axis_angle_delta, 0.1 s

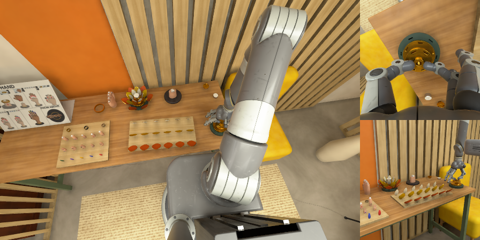R 442 -163 69, 1 -1 -100, 33 94 0, 19, tips 0 -25 159, 30 95 176, 0 18 161, -30 94 176. Base. Head -6 62. Camera 4 149 989, 47 -5 -88, -11 -99 0

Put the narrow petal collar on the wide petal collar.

position: 0.0 0.0 -0.5; gripper: 0.5; thumb: 0.0 1.0 -0.5; index: 0.0 0.1 0.0; middle: 0.0 -1.4 -0.7; ring: 0.0 0.0 0.0
